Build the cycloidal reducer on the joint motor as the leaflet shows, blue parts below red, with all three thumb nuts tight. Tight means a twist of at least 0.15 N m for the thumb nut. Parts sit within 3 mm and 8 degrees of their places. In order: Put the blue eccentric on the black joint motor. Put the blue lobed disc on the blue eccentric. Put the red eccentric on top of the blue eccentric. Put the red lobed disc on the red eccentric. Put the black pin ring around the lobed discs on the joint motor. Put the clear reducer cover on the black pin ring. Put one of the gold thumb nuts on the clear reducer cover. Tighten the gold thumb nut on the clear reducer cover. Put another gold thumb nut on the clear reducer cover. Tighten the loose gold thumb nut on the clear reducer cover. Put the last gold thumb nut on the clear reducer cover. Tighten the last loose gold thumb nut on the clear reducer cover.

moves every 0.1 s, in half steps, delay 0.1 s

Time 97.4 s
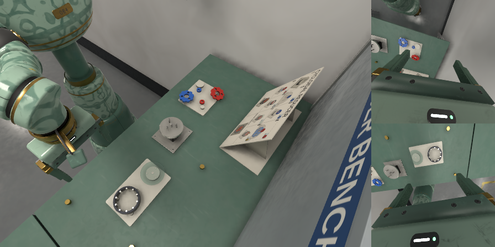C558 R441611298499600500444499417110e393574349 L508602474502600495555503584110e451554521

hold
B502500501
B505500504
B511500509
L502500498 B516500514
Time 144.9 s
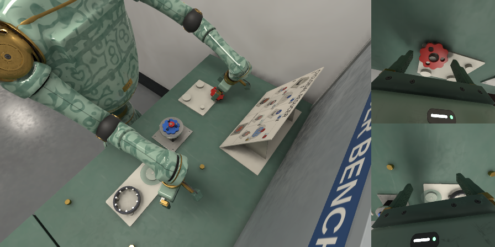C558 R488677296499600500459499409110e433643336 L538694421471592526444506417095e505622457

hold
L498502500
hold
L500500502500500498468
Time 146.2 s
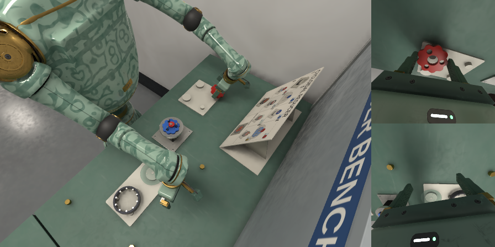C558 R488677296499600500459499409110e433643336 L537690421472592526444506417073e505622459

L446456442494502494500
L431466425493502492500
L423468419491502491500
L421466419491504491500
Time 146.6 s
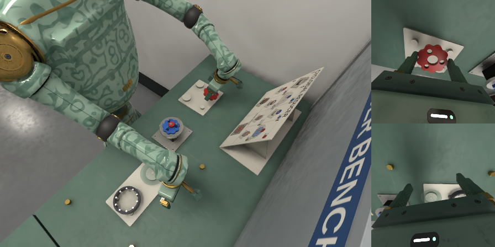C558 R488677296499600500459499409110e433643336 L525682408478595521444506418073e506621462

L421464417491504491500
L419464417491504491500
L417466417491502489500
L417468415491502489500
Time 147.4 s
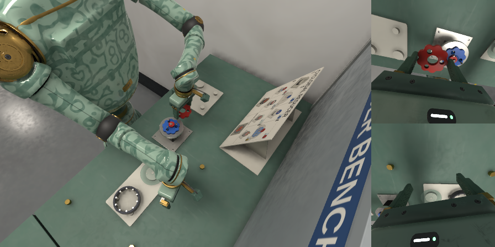C558 R488677296499600500459499409110e433643336 L491669374494599509440503420073e505621443

L447498449494502494500e479508449
L466514468496500496500
L485516487
L496514498
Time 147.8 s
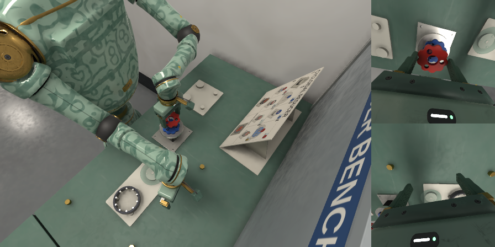C558 R488677296499600500459499409110e433643336 L481670364499600505439503421073e501623432

L502510500
L500508500
hold
hold
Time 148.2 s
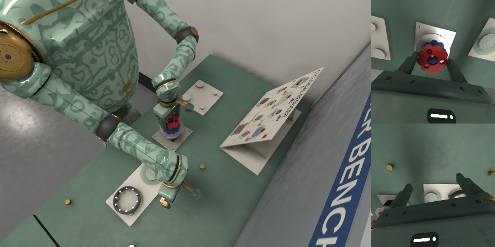C558 R488677296499600500459499409110e433643336 L481672364499600505439503421073e500625432

hold
L500502502500502500500
L500506502
L500510504500502500500
L500508502
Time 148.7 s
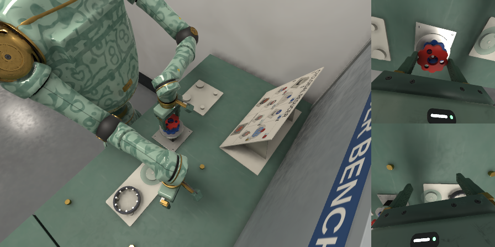C558 R488677296499600500459499409110e433643336 L481673364499600505438503421073e499626432

L500508502
L500506500
L500508502
L500510502
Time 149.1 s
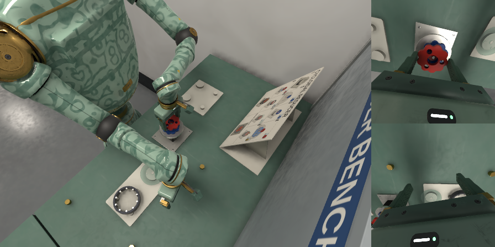C558 R488677296499600500459499409110e433643336 L482675365499600505438503421073e499627432

L500510502
L500510500
L500508500
L500506502
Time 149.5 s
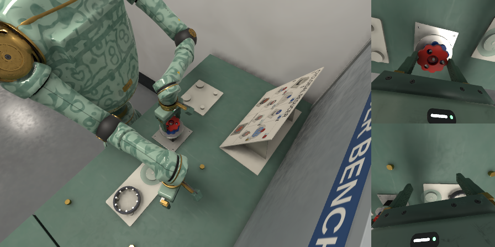C558 R488677296499600500459499409110e433643336 L482677365499600505438503421073e498628433

L500506502
L500508502
L500510502
L498510500
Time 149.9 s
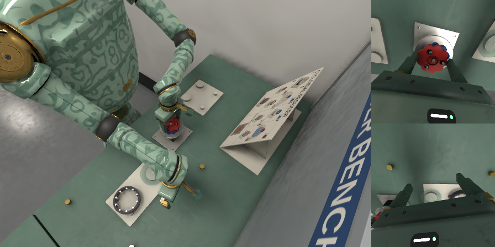C558 R488677296499600500459499409110e433643336 L482679365499600505438503421073e497628433

L498510500
L498510502
L500500500500500500500
hold
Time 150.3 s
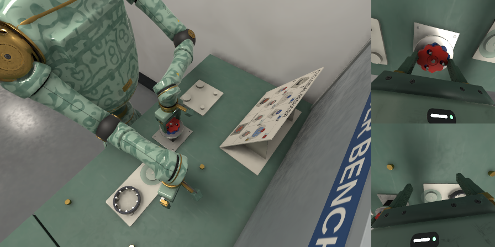C558 R488677296499600500459499409110e433643336 L482679365499600504438503421073e497629433

hold
hold
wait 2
L498500502502500500514
L498500502502500502510
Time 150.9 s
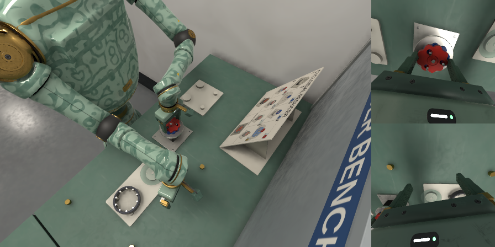C558 R488677296499600500459499409110e433643336 L482679364499600504438503421073e497629433

hold
hold
R498500500 L500496500
R484500499500492500500 L500480500
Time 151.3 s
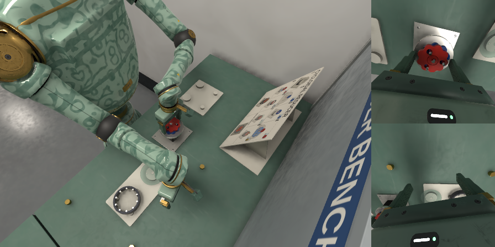C558 R488677296499600500459499409110e433643336 L482680365498600505438503421083e497629433

R466504498500484500500 L504460502500500498505
R448508497500474500500 L521452513
R434510496500468500500 L544458527500500500508
R426512493500464500500 L575476543
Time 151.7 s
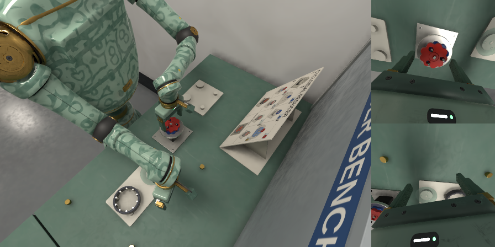C558 R482678295500600499469499405110e428646336 L483673366499600505438503421088e500625433

R426514491500464500500e447522507 L597494554500500502505
R425514489500462502500e460516526 L608506559
R422516491500462502500e462514528 L608510559500500500504
R422516493500462502500 L608512563
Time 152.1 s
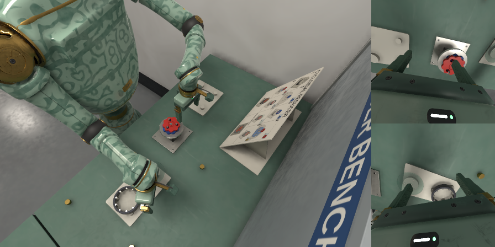C558 R466680293500600499496499400110e417651339 L502671376498600505438502421100e505622446

R422516491500462500500 L608512563500500498503
R426516491502464500500 L606514561
R432516492502468502500 L601514555e500498526
R450520495500476502500 L581512543
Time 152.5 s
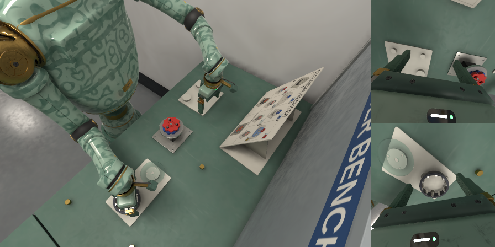C558 R450684292500600499523499403110e405654341 L525673388498600505438503422107e507620456

R466526498500484500500 L558510532
R484518501 L533504518
R494506500
hold
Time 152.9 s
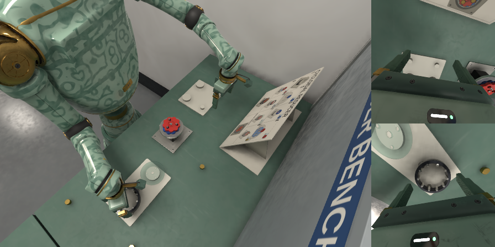C558 R442688291500600500536499407110e400655343 L538675396498600505438503422107e507619458

hold
hold
L500500500
R500506502e498500502
R500520502e494500504
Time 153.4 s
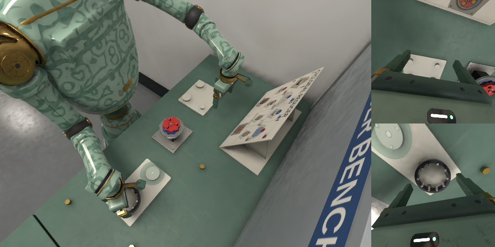C558 R442688291500600499535499406110e400655343 L538675396499600505438503422107e507619458

R502528504e492502505
R502528502e494502506
R500524502e496500504
R500520500e494500502
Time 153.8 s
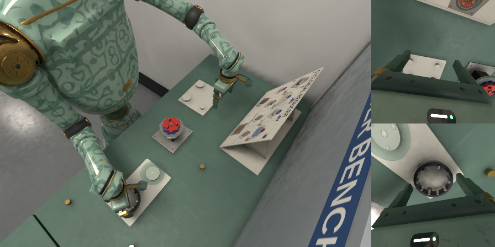C558 R442693291500600500535500406110e399655344 L538675396499600505438503422107e507620458

R500512500e494500500
R500506500
hold
hold
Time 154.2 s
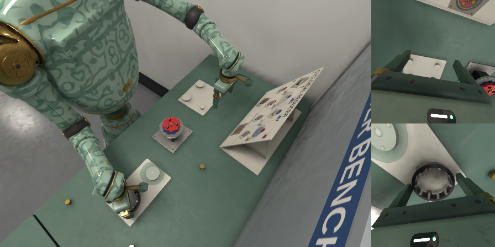C558 R442696291500600499535500406110e398655344 L539675396499600505438503422107e507619458

R500498502500500500478
hold
hold
hold
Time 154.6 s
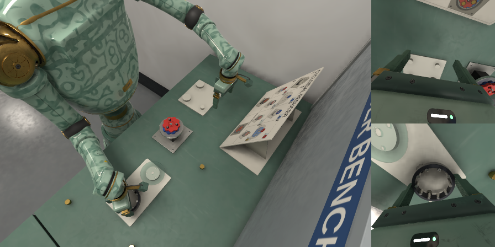C558 R442696291500600500535500406098e398655344 L539675396499600505438503422107e507619458

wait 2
Re491500491
R500498498e472502474
Re458502459
Re455500455
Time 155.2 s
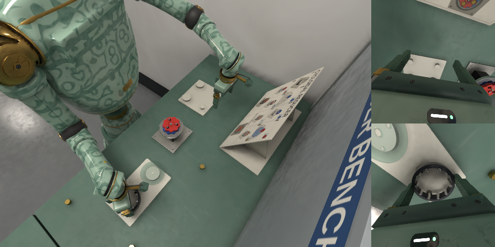C558 R442696291500600499535500406098e396655342 L539675396499600505438503422107e507619458

R500488504e460496459
R501470512e470496466
R512458531500502500500e478496469
R527458556500504500500e487496477
